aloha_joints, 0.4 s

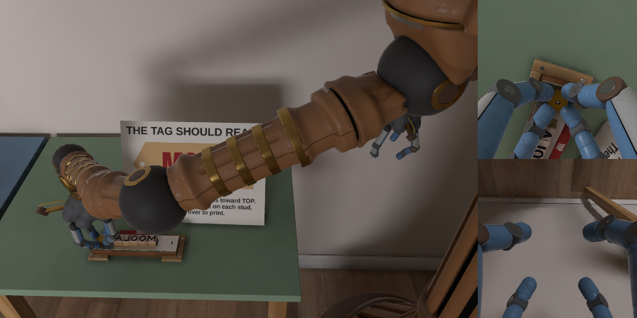R joints 87 55 -134 142 28 -91 59, 366 -208 99, 16 2 -99, 98 13 16, 90, tips 0 -55 179, 54 0 179, 0 55 179, -54 0 179. L joints 71 71 -105 66 77 -69 -156, 638 662 48, 0 0 -100, 92 40 0, 19, tips 0 21 178, 19 0 179, 0 -19 177, -19 0 179. Torso joints 522. Base. Camera -194 789 973, 61 -45 -66, -61 -79 -3
[1.240, 1.232, -1.838, 1.160, 1.349, -1.203, -2.726, 0.10, 0.000, 0.021, 0.178, 0.019, 0.000, 0.179, 0.000, -0.019, 0.177, -0.019, 0.000, 0.179, 1.510, 0.952, -2.335, 2.476, 0.487, -1.596, 1.027, 0.46, 0.000, -0.055, 0.179, 0.054, 0.000, 0.179, 0.000, 0.055, 0.179, -0.054, 0.000, 0.179, 0.522, 0.000, 0.000, 0.000]

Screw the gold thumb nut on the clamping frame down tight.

[1.240, 1.233, -1.839, 1.162, 1.349, -1.203, -2.736, 0.12, 0.000, 0.023, 0.179, 0.022, 0.000, 0.179, 0.000, -0.021, 0.177, -0.022, -0.001, 0.179, 1.510, 0.952, -2.335, 2.476, 0.487, -1.596, 1.027, 0.46, 0.000, -0.055, 0.179, 0.055, 0.000, 0.179, 0.000, 0.055, 0.179, -0.055, 0.000, 0.179, 0.522, 0.000, 0.000, 0.000]
